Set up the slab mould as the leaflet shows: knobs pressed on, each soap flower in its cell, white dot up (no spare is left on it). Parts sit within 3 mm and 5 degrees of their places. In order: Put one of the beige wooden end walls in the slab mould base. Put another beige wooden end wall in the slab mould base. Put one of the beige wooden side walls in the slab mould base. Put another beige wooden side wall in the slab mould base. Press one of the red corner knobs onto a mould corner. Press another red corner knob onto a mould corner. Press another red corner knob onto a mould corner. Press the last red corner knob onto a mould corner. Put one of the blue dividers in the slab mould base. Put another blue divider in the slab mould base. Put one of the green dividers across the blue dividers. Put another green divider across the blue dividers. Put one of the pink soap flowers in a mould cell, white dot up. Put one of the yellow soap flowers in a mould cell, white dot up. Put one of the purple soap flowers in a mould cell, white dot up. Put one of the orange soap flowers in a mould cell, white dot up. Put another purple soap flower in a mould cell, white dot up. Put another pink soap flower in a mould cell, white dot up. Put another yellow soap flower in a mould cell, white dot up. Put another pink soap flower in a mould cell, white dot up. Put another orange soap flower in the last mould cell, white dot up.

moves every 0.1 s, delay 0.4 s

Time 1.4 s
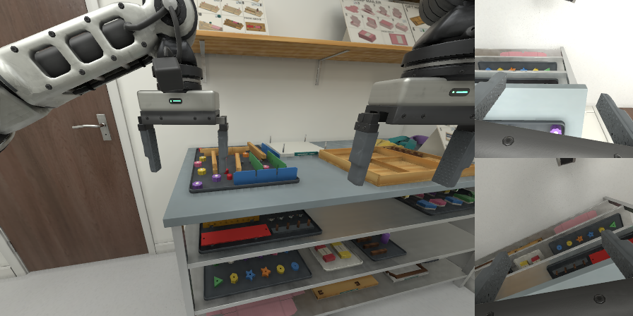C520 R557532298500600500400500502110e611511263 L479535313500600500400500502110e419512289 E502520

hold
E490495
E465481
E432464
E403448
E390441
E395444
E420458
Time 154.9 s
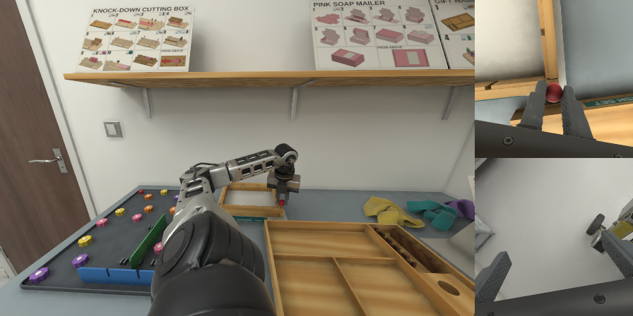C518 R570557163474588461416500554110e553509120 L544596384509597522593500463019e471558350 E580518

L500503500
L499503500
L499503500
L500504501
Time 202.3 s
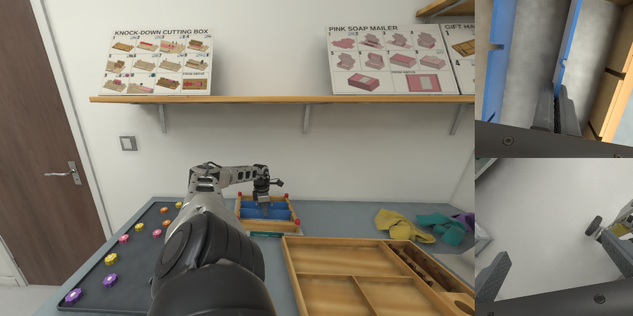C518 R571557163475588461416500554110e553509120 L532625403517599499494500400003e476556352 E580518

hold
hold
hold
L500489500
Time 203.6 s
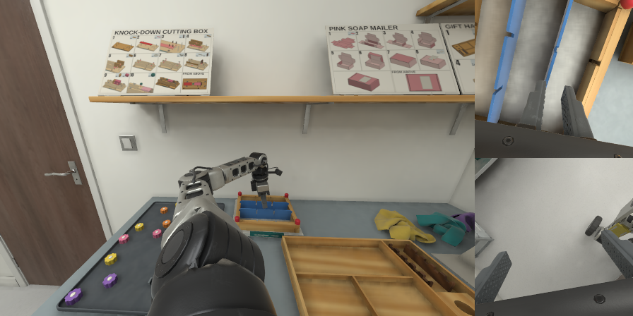C518 R571557163474588461416500554110e553509120 L527610399517598501507500400020e466564347 E580518

L478500483499482500500
L478500482499482500500
L478499482500482500500
L477499482500482500500
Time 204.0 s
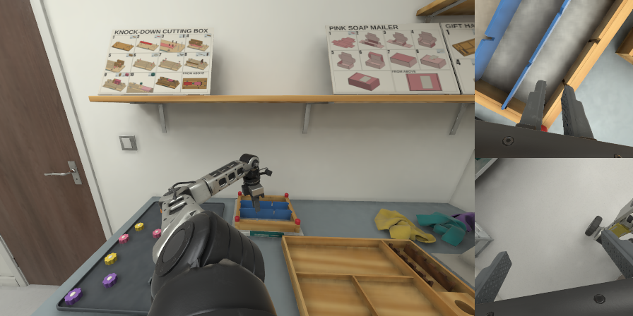C518 R571557163474588461416500554110e553509120 L516610391516598507538501407020e456572339 E580518

L477499482499483500500
L477499483499483500500
L478500483500482500500
L477500482500482501500
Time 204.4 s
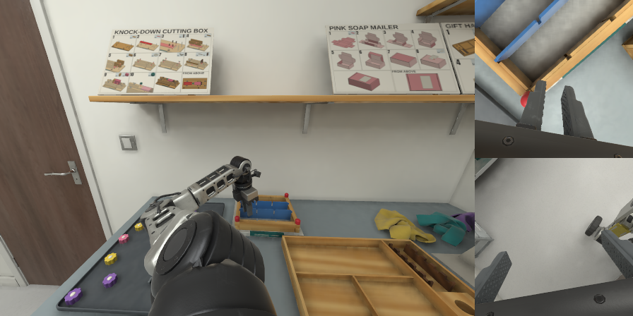C518 R571557163474588461416500554110e553509120 L507609383514598511562500421020e448577330 E580518

L476500482499482501500e485503478
L476501481500482500500e485502476
L474505478500482500500
L472509475500482500500
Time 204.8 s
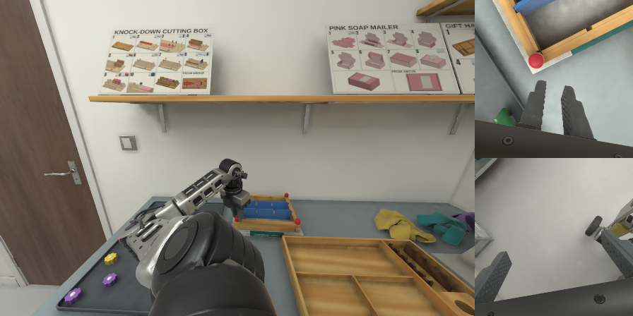C518 R571557163474588461416500554110e553509120 L496609375510598515581501441020e442582321 E580518

L471512474499482500500
L470513474499483500500
L472512475500484500500
L476511478500486500500
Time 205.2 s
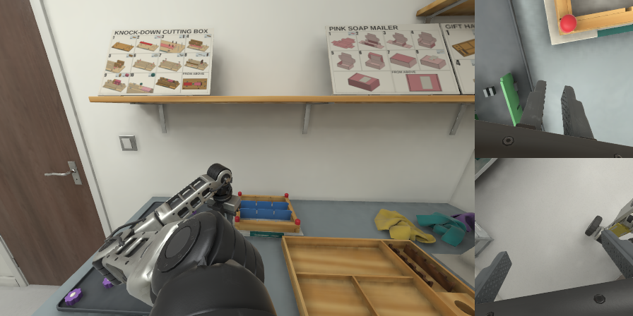C518 R571557163474588461416500554110e553509119 L487611367506598517593500462020e436585308 E580518

L481509482500489500500
L487506488500492500500
L493503494
L498501498499499501500
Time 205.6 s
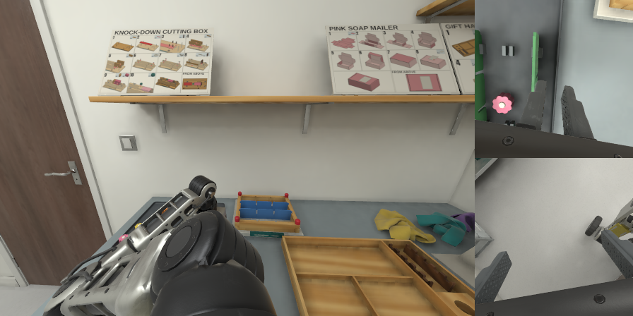C518 R571557163474588461416500554110e553509120 L473616354502598518599500489020e432588290 E580518

hold
L500500500500500500500
hold
hold
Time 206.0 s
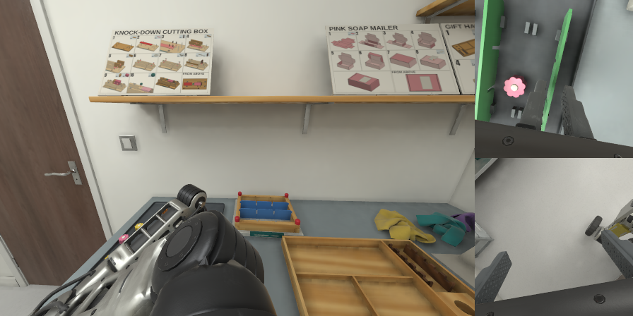C518 R571557163474588461416500554110e553509120 L469618351501598518600500497020e432588284 E580518

L500507501
L501515501
L501519500
L500519500
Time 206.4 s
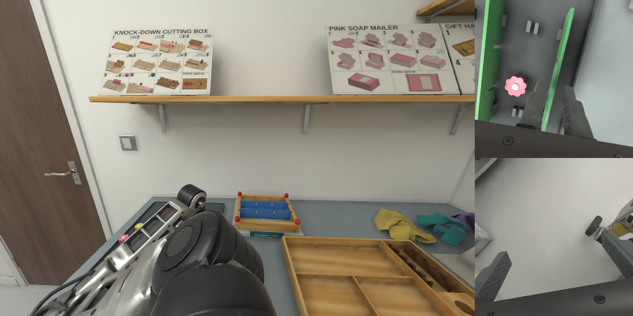C518 R571557163474588461416500554110e553509120 L469618351500598518600500497020e432588284 E580518

L500516500
L500512500
L500507500
L500502500
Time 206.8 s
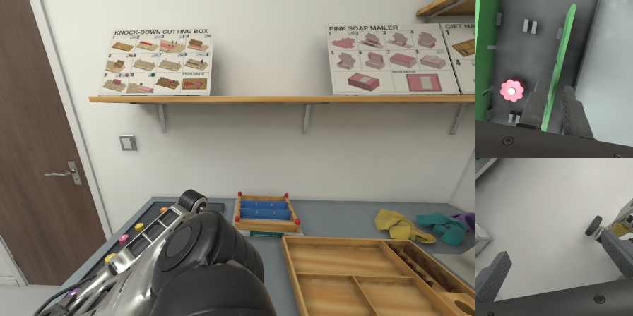C518 R571557163474588461416500554110e553509119 L470624351500598517600500497020e433590282 E580518

hold
hold
L500500500500500500480
hold
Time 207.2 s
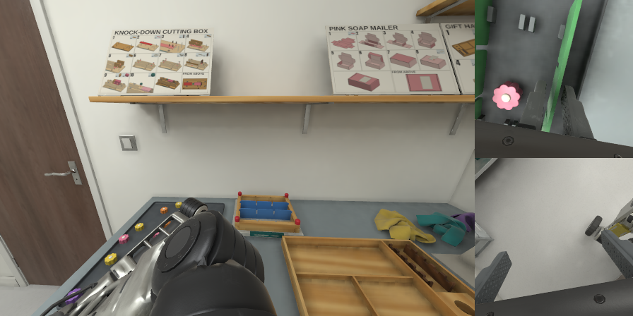C518 R571557163474588461416500554110e553509119 L470629351500598518600500497020e434591281 E580518

hold
hold
hold
hold
L500489500
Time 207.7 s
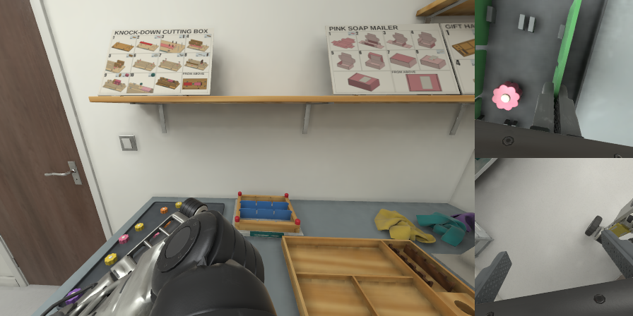C518 R571557163474588461416500554110e553509119 L470629351500598518600500497003e434591281 E580518

L500477500
L501467501
L503462503e497493520
L512467511
L523476520
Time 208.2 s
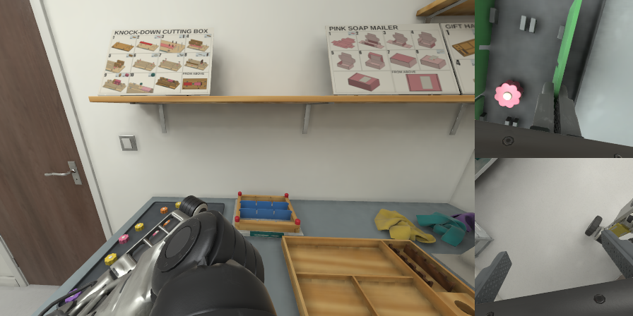C518 R571557163474588461416500554110e553509119 L470624351500598518600500497003e433590282 E580518

L529484527
L531488529
L532489529
L533490529
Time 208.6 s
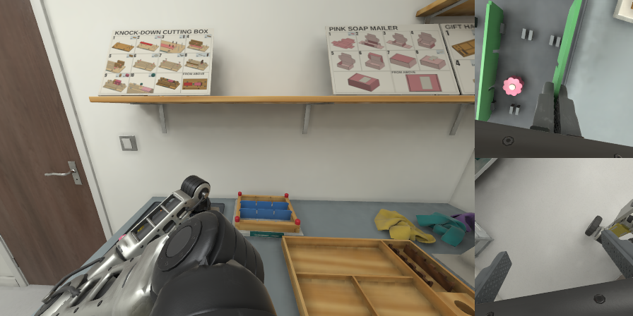C518 R571557163475588461416500554110e553509120 L475610356500598518600500497003e433587296 E580518

L534494529
L534497528
L534498527
L535499527501501500500
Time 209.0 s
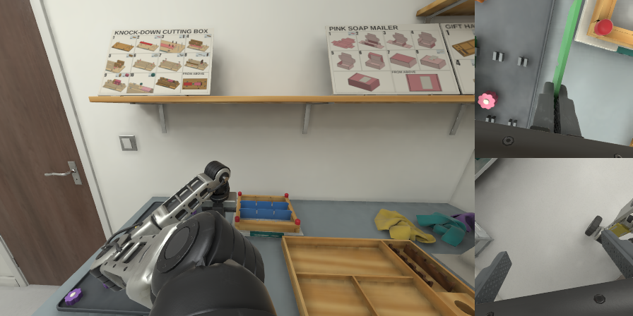C518 R571557163474588461416500554110e553509119 L489605369500599517600500497003e440584317 E580518

L536499528
L536499528
L535499528500501499500
L535499527
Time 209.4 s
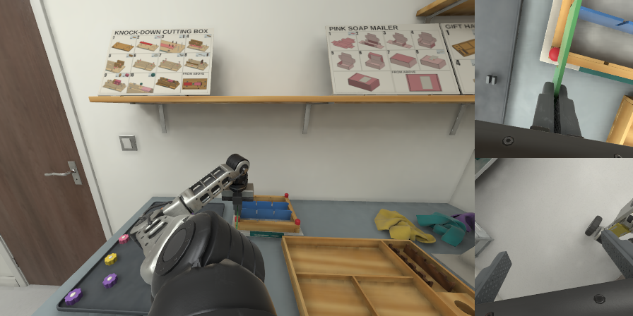C518 R571557163475588461416500554110e553509119 L504604381500599517600501496003e451578332 E580518

L536500527
L536500527501501500500
L536500527
L535502526500501499500
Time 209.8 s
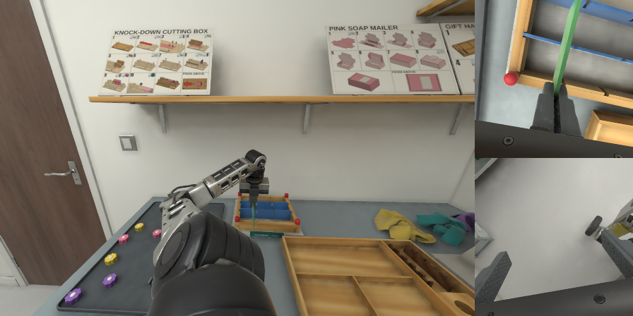C518 R571557163475588461416500554110e553509119 L521604395500599517600501495003e463570343 E580518

L529507523500501499500
L522511519
L514514513
L508515507
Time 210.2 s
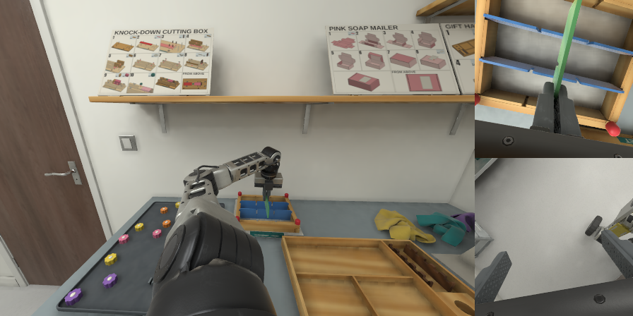C518 R571557163475588461416500554110e553509119 L536605407500599517600501494003e478555352 E580518

L504511502
hold
hold
hold
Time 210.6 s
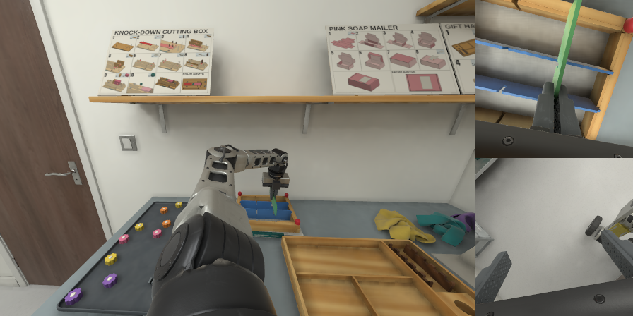C518 R571557163475588461416500554110e553509119 L541610411500598517600501494003e489543354 E580518

hold
L500501499
L500502499500501499500
L500503499
L500505499
L500506500
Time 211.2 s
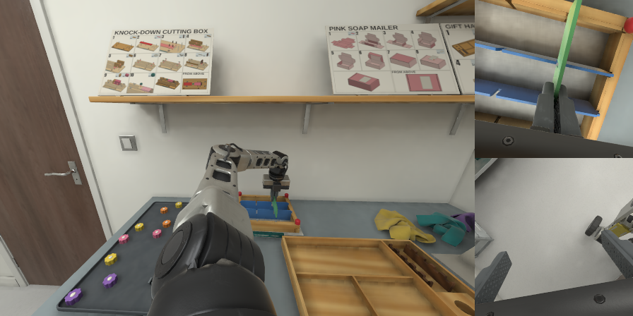C518 R571557163474588461416500554110e553509119 L542611411501598517600501494003e490542354 E580518

L500506500
L500505500
L501504500
L500504500
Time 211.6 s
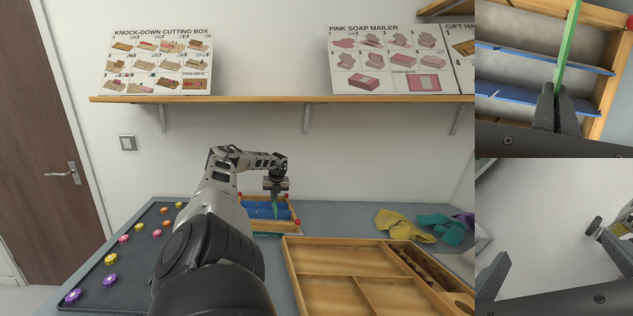C518 R571557163474588461416500554110e553509119 L542613411502598517600500493003e489543354 E580518

L500504500
L500504500
L500503500
L500503500
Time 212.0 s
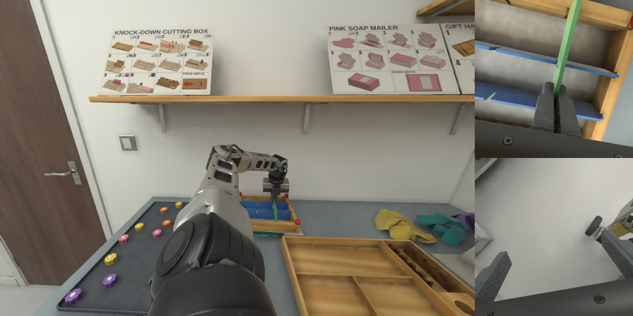C518 R571557163474588461416500554110e553509119 L542615411501598517600500493003e490543354 E580518

L500503500
hold
hold
hold
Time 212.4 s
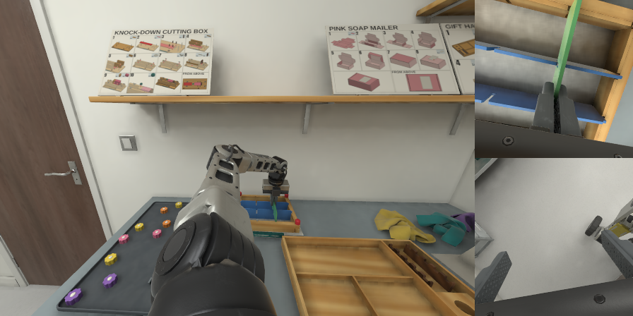C518 R571557163474588461416500554110e553509119 L542617411502598517600500493003e491543354 E580518

L500501500501499500500
L500502501
L500502501
L500502500
L500503500
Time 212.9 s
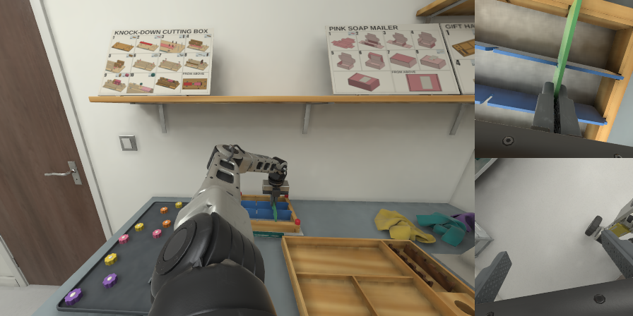C518 R571557163474588461416500554110e553509119 L542617411501598518600500494003e491543354 E580518

L500504500
L500504500
L500504500
L500505500
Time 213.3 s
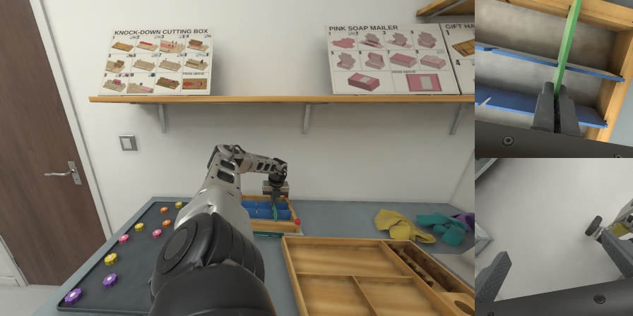C518 R571557163474588461416500554110e553509119 L542619411501598518600500494003e491542354 E580518

L500506500
L500506500
L500506500e507496500
L500505500
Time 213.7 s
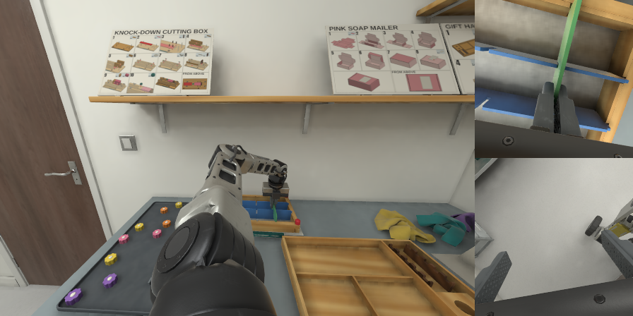C518 R571557163474588461416500554110e553509119 L542621411501598518600500494003e492542354 E580518

L500504500
L500504500
L501503500
L500502500e504498500
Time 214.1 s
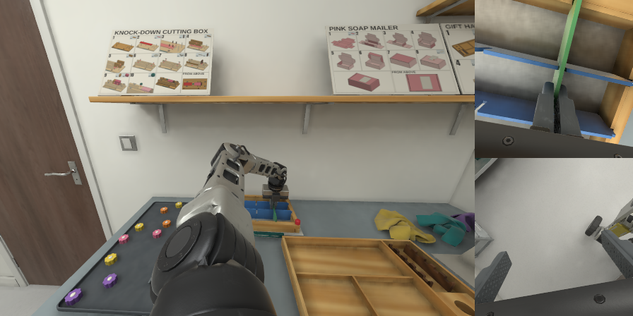C518 R571557163475588461416500554110e553509119 L542623411501598518600500494003e495541354 E580518

L500502500e504496499
hold
hold
hold
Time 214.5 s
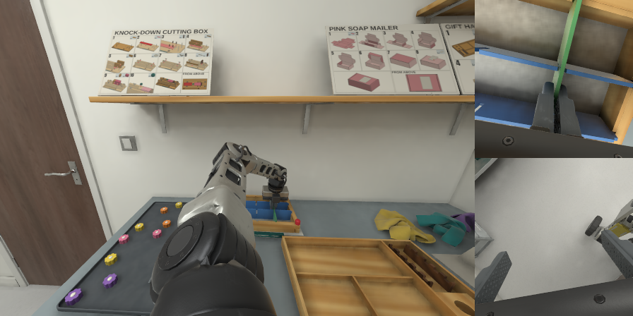C518 R571557163474588461416500554110e553509120 L542624411501598518600500494003e496541354 E580518

hold
L500501500501500500517
hold
L500502501500500500500
hold
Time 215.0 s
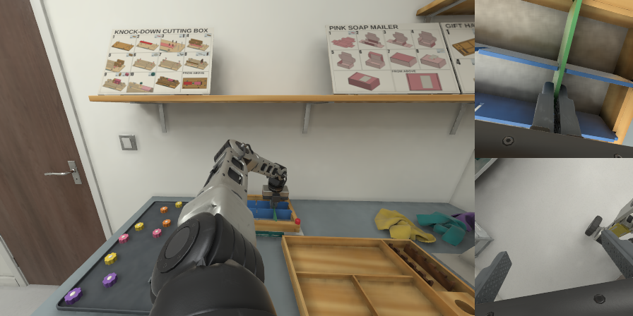C518 R571557163475588461416500554110e553508120 L542624411501598518600500494003e497540354 E580518

L500500500
hold
hold
hold
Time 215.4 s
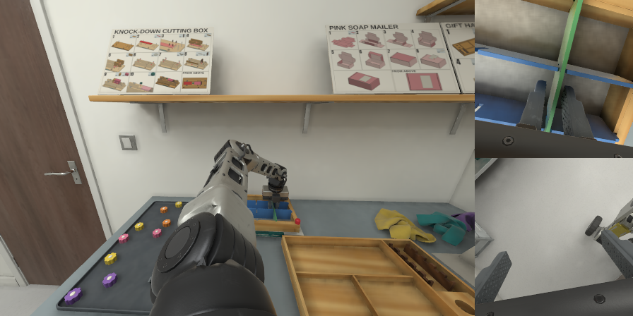C518 R571557163474588461416500554110e553508120 L542624411501598518600500494020e497540354 E580518

L500494500
L500487500
L500481500
L500478500
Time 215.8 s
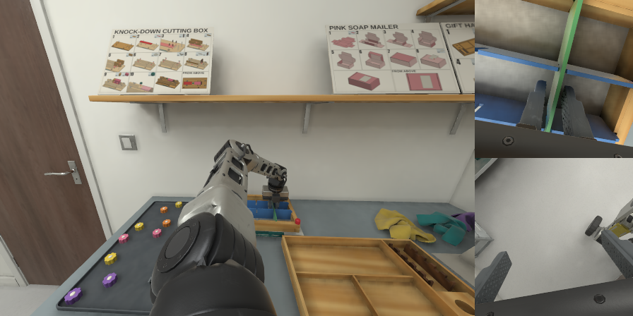C518 R571557163474588461416500554110e553508120 L542624411501598518600500494020e497540354 E580518

L500478500
L500481500
L500485499
L499489499
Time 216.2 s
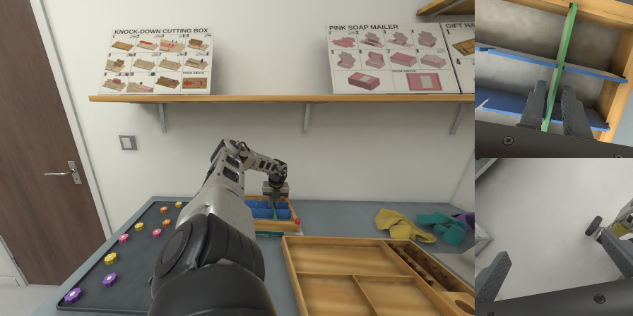C518 R571557163474588461416500554110e553509120 L542615411502598518600500494020e493539354 E580518

hold
L500499500
hold
hold
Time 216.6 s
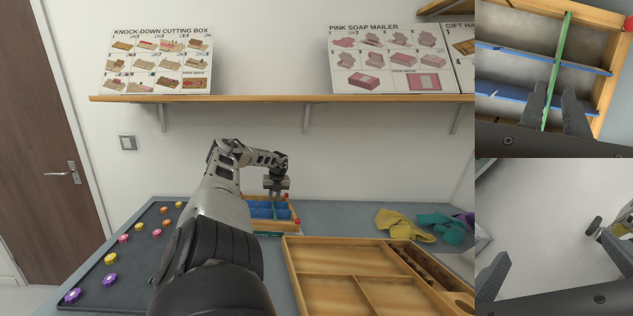C518 R571557163474588461416500554110e553509120 L542610411501598518600500494020e490538354 E580518

Le498504501
hold
Le496509500
hold
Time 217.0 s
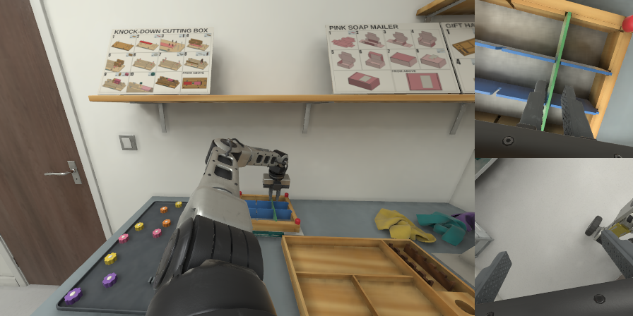C518 R571557163474588461416500554110e553509120 L542609411501598518600500494020e490538354 E580518

Le497508501
hold
Le498505501
hold
